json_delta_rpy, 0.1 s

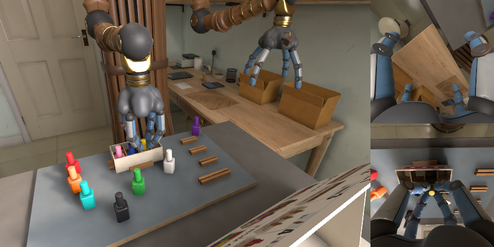R 537 -302 90, 0 0 -100, 83 56 0, 22, tips 0 -21 179, 20 0 179, 0 21 179, -21 0 179. L 599 222 218, 0 -1 -100, 0 -100 1, 195, tips 0 110 179, 110 0 179, 0 -110 179, -110 0 179. Camera 1020 -528 445, -68 54 -49, 61 79 2

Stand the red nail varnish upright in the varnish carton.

{"right": {"position": {"x": 0.1, "y": 0.1, "z": 3.1}}}
